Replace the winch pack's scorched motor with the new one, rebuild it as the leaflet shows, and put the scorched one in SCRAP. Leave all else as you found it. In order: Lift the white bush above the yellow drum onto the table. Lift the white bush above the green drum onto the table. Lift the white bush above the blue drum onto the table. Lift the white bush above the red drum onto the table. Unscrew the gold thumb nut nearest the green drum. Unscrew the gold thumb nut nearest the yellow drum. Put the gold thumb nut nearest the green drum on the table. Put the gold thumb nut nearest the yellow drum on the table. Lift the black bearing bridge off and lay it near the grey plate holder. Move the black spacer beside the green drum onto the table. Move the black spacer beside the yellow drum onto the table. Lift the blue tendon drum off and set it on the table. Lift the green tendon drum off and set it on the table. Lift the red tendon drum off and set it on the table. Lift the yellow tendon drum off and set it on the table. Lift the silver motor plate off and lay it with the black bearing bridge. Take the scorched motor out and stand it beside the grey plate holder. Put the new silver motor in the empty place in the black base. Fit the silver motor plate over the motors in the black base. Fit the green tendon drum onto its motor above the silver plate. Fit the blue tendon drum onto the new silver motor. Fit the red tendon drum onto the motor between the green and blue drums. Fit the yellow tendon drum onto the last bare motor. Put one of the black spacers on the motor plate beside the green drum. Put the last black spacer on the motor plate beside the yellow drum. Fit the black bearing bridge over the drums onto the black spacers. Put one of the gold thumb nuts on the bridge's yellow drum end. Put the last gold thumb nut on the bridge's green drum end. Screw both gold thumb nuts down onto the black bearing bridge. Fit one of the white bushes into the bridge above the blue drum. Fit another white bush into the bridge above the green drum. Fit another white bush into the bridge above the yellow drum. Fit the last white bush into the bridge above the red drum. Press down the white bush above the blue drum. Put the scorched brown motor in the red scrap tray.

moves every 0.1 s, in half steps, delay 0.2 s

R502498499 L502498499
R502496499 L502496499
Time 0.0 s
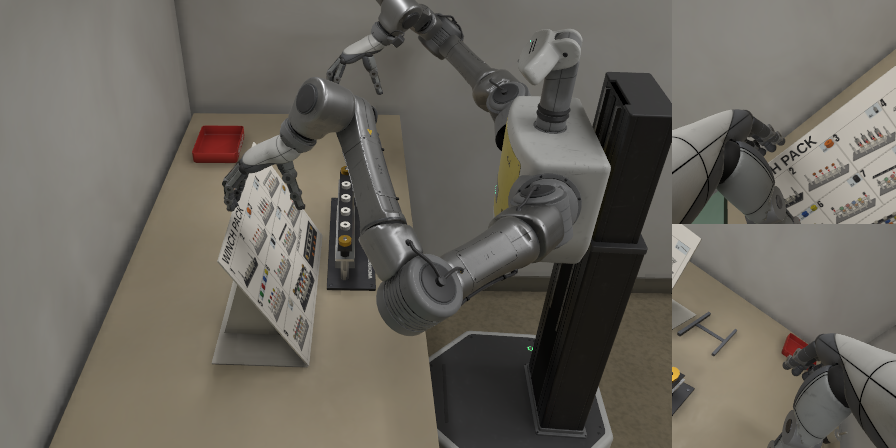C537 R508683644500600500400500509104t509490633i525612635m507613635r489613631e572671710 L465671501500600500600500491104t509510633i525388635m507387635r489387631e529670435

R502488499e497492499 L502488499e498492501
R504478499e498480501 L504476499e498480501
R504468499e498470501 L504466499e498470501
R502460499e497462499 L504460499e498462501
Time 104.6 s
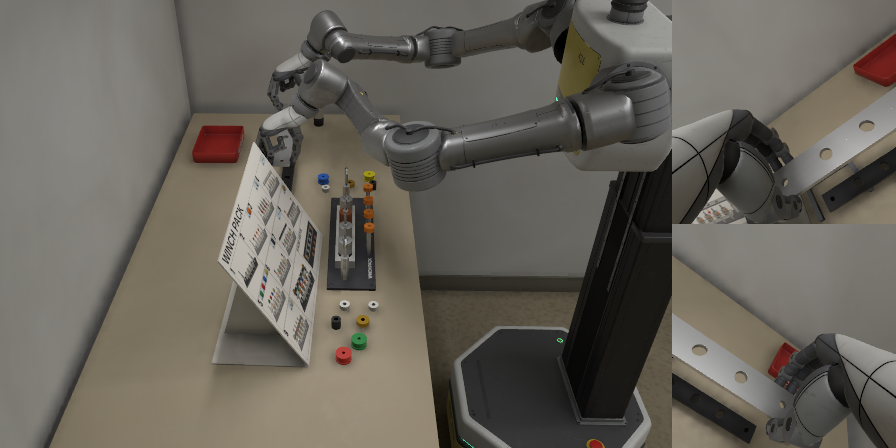C537 R464704660501600499400501502034t514524634i526575636m507575635r489547560e571673688 L462704589501600500600499498035t514477634i526426635m507426635r489454561e534654511

R501600502t501523494 L499600502t499479495e522552533
R502598499t501523494 L500596500t499479495e522550535
R501588498t501523494 L501588498t499479495e524546533
R503564497t500523494 L503566497t499479495e518532528
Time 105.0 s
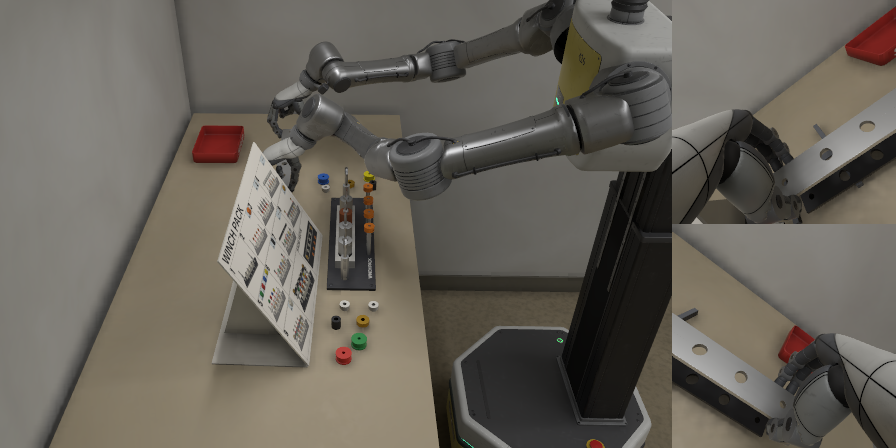C537 R462725663501600499400501502034t514524634i526575636m507575635r489547560e573681684 L461725592501600500600499498035t514477634i526426635m507426635r489454561e538664518

R505536495t500517496i499490498m500493498 L503536497t499484497i499508498m500507498
R505516495t500506499i499497499m500497499 L505516495t499494499i500503499m500502499
Rt500499500i500501500m500501500 L505506496t500501500i500499500m500499500
hold
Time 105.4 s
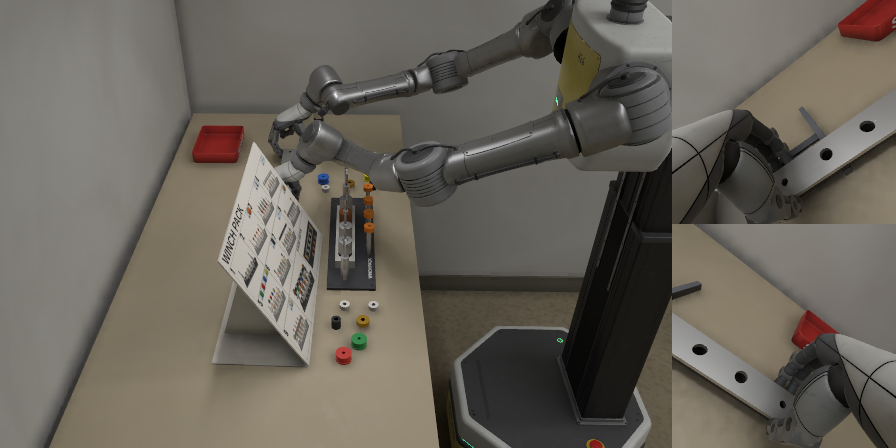C537 R462740663500600500400500502035t514524634i526575636m507575635r489547560e574687680 L460740592500600500600500498035t514477634i526426635m507426635r489454561e542671523

Ri500501500m500501500 Lt500501500i500499500m500499500
Rt500499500i500501500m500501500 Li500499500m500499500
Rt500498500i500503500m500503500 Lt500503500i500497500m500497500
Rt499494500i500508500m500506500r500499503 Lt499506500i500492500m500493500r500501503
Rt499494500m500507500r500499506 Li500492500m500492500r500502506
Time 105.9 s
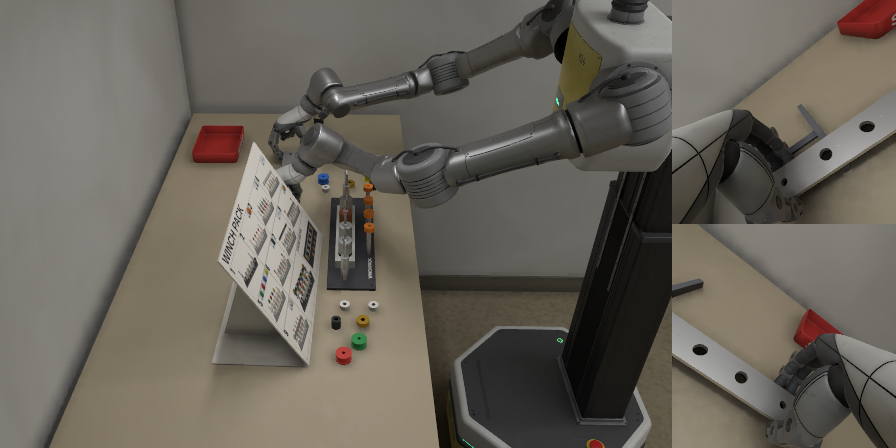C537 R462741663500600500400500502039t514522634i526577636m507577635r489547560e575687680 L461741592500600500600500498039t514479634i526424636m507424635r489454561e542671523

Rt499496500r500499506 L503496495t500503500r500503507
R503498497t500499500r500499506 L502496493t500499500r500502507
Rt500501500r500498505
Rr500498504 Lr500500503
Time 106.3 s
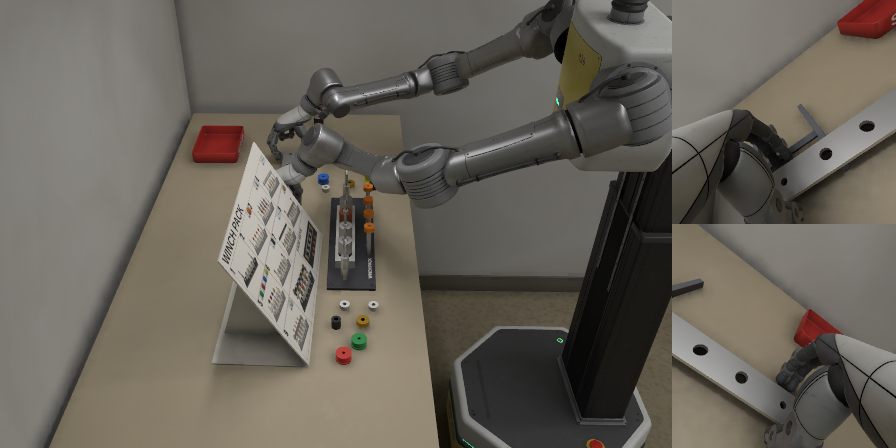C537 R462741663500600500400500502052t513516634i526585636m507584635r489546566e575687680 L461741592500600500600500498053t513485634i526416636m507416635r489456566e542671522

hold
hold
R501486498 L503484497
R503476497t500502500i499497500m500498500 L503468497
